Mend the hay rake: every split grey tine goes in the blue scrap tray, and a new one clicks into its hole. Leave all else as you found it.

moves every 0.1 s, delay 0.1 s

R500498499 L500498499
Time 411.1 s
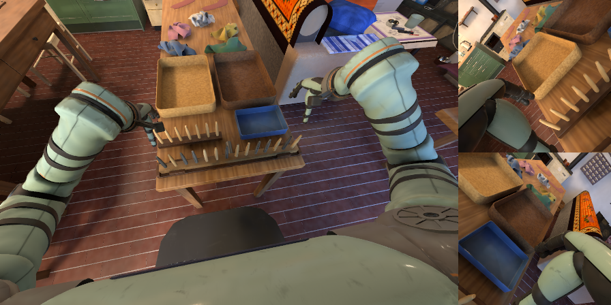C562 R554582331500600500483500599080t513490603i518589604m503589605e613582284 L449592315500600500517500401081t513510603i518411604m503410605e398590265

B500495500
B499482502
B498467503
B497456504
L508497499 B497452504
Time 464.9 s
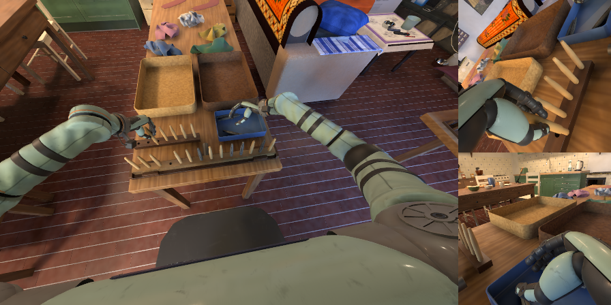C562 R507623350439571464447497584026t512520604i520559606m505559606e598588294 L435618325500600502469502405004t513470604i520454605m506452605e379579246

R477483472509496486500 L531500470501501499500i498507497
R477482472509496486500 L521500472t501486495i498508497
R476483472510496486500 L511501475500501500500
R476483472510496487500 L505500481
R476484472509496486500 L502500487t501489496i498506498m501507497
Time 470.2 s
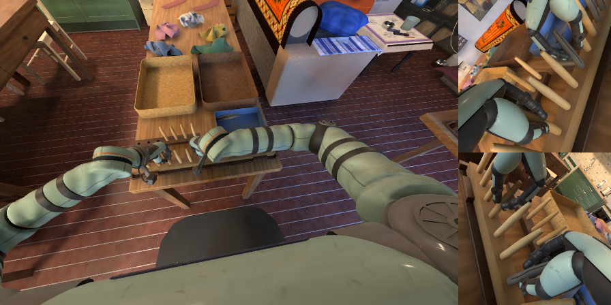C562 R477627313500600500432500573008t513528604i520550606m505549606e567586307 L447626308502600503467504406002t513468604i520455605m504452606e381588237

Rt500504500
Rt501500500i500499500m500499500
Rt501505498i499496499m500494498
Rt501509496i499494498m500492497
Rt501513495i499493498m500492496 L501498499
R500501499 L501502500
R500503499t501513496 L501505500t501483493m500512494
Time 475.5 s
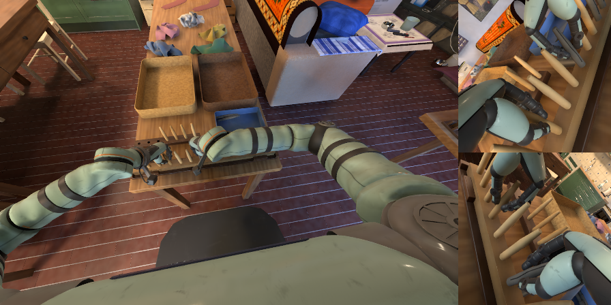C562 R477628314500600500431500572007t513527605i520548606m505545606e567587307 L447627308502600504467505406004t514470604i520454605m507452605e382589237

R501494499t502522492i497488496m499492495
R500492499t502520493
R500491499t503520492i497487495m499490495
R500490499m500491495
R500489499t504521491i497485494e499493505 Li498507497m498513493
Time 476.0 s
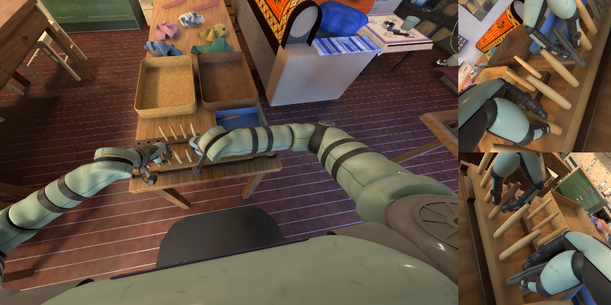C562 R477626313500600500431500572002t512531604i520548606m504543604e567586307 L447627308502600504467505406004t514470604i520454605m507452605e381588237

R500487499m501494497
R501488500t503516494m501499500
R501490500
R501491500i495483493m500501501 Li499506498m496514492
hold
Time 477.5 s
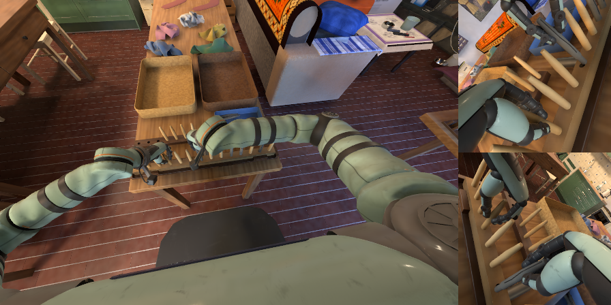C562 R477617313500600500431500572000t511534603i521550607m505542604e566582310 L447627308502600504467505406004t513470604i520454605m508452605e381588237

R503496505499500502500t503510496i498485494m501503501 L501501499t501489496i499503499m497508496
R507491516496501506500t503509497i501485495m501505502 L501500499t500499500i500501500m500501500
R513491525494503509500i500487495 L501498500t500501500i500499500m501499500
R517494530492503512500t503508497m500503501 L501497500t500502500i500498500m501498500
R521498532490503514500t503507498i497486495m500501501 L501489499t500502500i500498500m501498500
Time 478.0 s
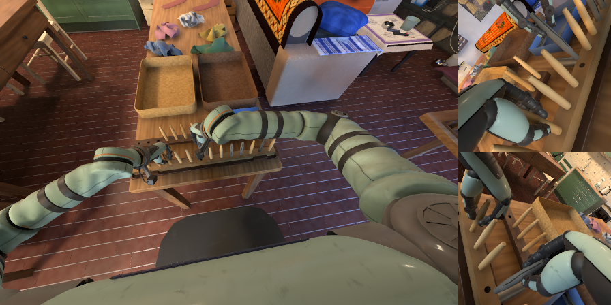C562 R479615320492600494433499574001t511533604i521549607m505543604e573580310 L447627308502600504467504406007t513472604i521453605m508451605e382588237

R523502529490504514500t504509497m500499500 L501477499t500502500i500497500m500497500
R524505526491504514500t505510497i496487495 L501466500t500508500i500491500m500492500
R525507524491504514500t506509497 L501459500499500501500i500491500m498492500
R526507524490504514500t506508498i497489496 L497464507t500505500i500493500
R525507524490504514500 L492477521m498498500
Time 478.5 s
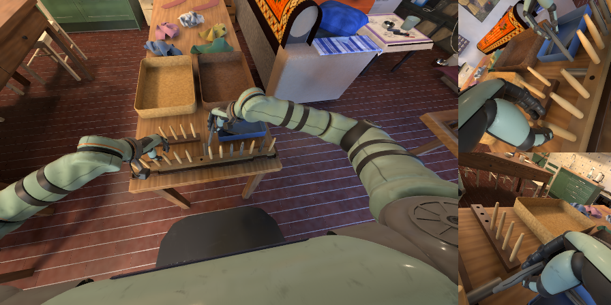C562 R490617335467592477438497578001t510532604i521548606m505543605e590582303 L447614308501600504467504406022t513479605i521445605m508443605e379581242

R525508524490504514500m500501500 L489491533498500500500
R525507524490504514500 L488504540
R524507524491505514500 L487510542499499501500
R523508523491504514500i498490496m500498498 L486510540
R524508522490504514500 L488509534
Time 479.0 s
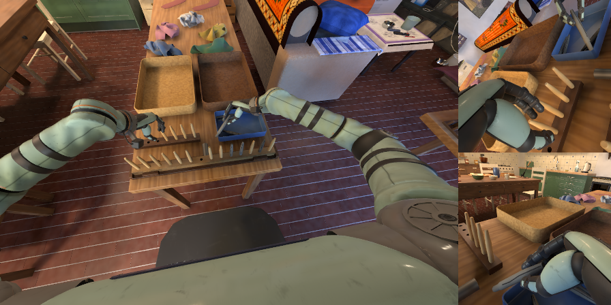C562 R503620349442574465445497584002t511531604i521548606m505544605e597584297 L441611326501600500467500405026t513480605i521442605m506441605e381577252

R524507521490504514500 L491508524
R522507520491503513500t506510497i497489496 L495506514
R518506517493503511500t506512496i496488495m500499500
R512503511495503507500m500498499
R505501504498501503500t506513495i496487495 L500499499500500500500
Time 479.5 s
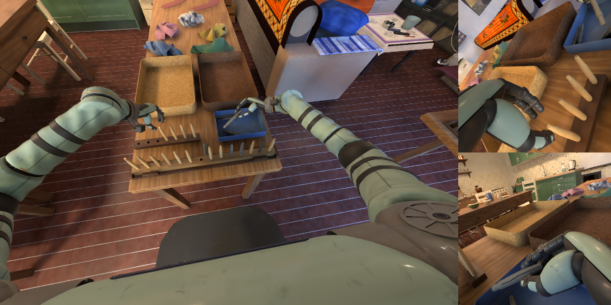C562 R515624360424550458451500587001t512531604i521547606m505542603e592592294 L437615338500600500468500405026t513480605i521442605m506441605e384579257

hold
Ri497487495
hold
hold
hold
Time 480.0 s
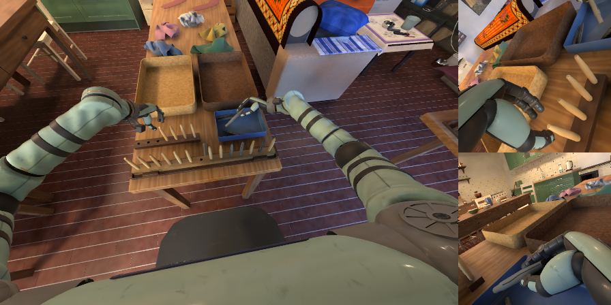C562 R516625362423547458452500588001t512531604i521548607m505541602e590593294 L437615338500600500468500405026t513480605i521442605m506441605e384579257

R499498498
hold
R500498498
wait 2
R501507501 L500510498
R501515503 L500522498
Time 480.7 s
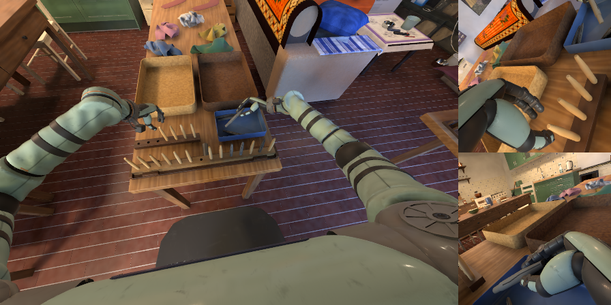C562 R516625362423547458452500588001t512531604i521548607m505541602e589593294 L437615338500600500468500405026t513480605i521442605m506441605e385580257

R500518502 L500527499
R500518500500500500500 L500526499
R500514499 L500520499
R500509499 L501513499
L501506499
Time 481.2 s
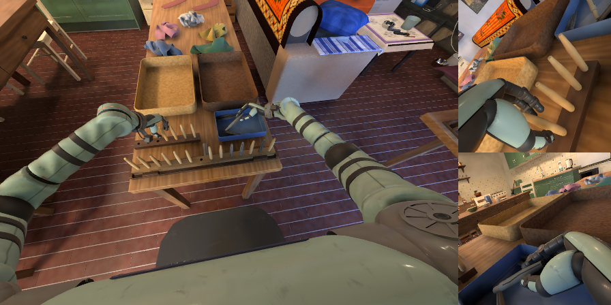C562 R516634363422547457452500588001t512531604i521548607m505541602e584596295 L437628338500600500468500405026t513480605i521442605m506441605e387586255

hold
hold
R501499498
Rt505509497i498489496m500500501 Lt500496500i499503500m500503500
R500498499t502503499i499496499m500500501 L500498499t500494500i499505500m500505500
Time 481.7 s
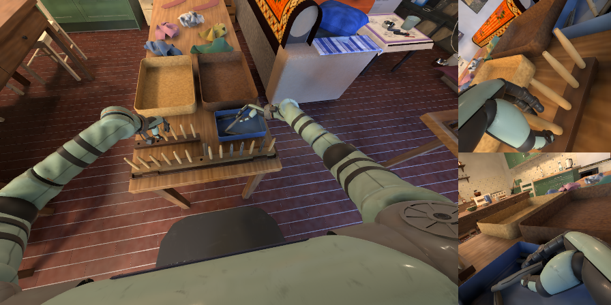C562 R516636363423547457452500588001t512531604i521548607m505541602e583596295 L437630338500600500468500405026t513480605i521442605m506441605e387587254

Rt500499500i500501500m500501500 Lm500505500
Rt500499500i499502500m500502499 Lt499495500i500505500m500505500
Rt500498500i499502500 Lt499496500i500505500m500505500
Rt500498500i499502500m500503500 Lt500496500i500505500m500505500
Rt500495500i500506499m501508501 Lt500495500i500505500m500506500
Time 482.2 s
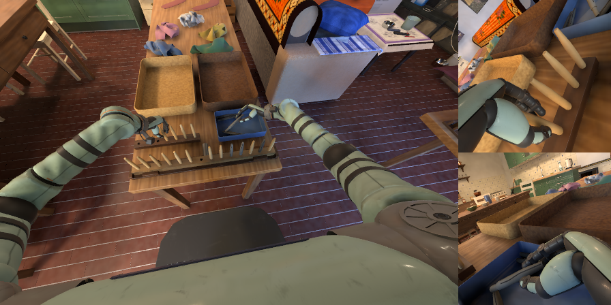C562 R516636363423547457452500588005t512529604i520551607m505543602e583596295 L437630338500600500468500405011t513473605i520450605m506449605e387587254

Rt500491500i500509499m500513502 Lt500495500i500505500m500506500
Rt501493500i500507499m500512502 Lt500500499m499500500
Rm500508501 Lt501493498i499503499m499503498
Rm500504501 Lt501486495i499504497m499506496
Li499504498
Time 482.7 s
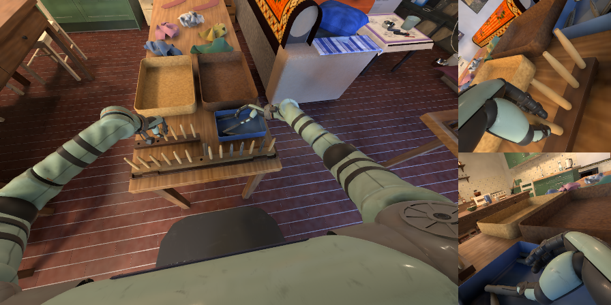C562 R516636363423547457452500588025t513521604i520559606m506557604e583596295 L437630338500600500468500405006t513471605i520453606m505452606e387587254

R500496499i500499500 L500496499t501488496
R500486498503499496500 L500484499t501489497
R499476496506498491500 L502471496t501490497i499505498e496491504
R498472490508497488500 L509470483
R496473483509497487500m500501500 L517477471501501500500t501489496
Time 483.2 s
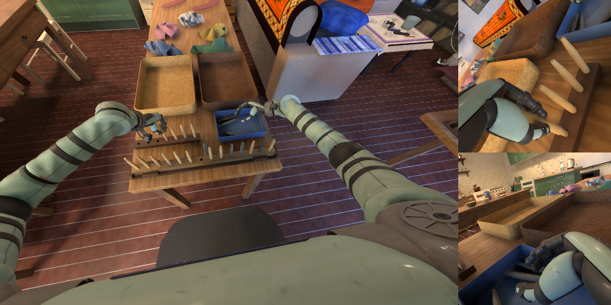C562 R516631362427554459451499587025t513520604i520558606m506558605e588593295 L437624337500600500468501405005t513470604i520453605m505452605e386584255

R494477477509497487500 L531486472501502500500t501487495i499506498m500507497
R493481472509497487500 L544493479500502500500t501486495
R494483472509497486500 L551497486500502500500t501485494i498507497m500508496
R494483473509497486500 L553499489501502499500t501486495
R492483472509496486500 L550499487501502499500
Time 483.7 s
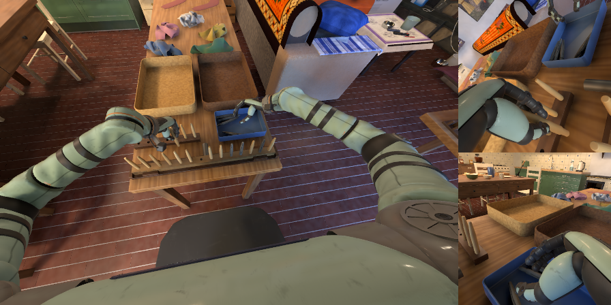C562 R513620349448580469446497584026t513520604i520558606m506559605e604578295 L459617325500600502465502406004t513469604i520454605m506452605e393589260

R492483471509496486500 L544499483501502499500
R492484471509497486500 L530499478
R492485471509497486500 L515500475501501499500
R492488470509497486500 L506500479
R492491470509497486500 L502499486500501500500t501488496i499505498m499507497
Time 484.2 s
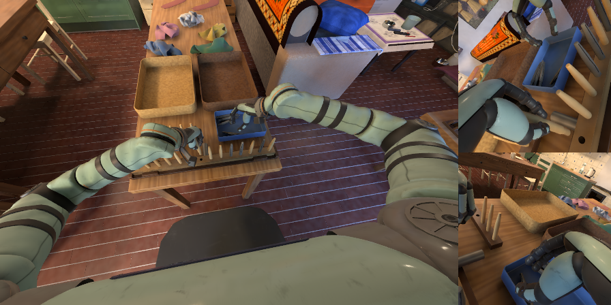C562 R510612334473595483440498580026t513520604i520558606m506559605e605571298 L476618315502600504463505407004t513469604i520454605m506452605e400595262

R491494471509497486500 L501499493t500490497i499504499m499506498
R492496472509497486500 L500499498m499506497
R493498475508497488500
R495499480506498491500
R497499488503499495500
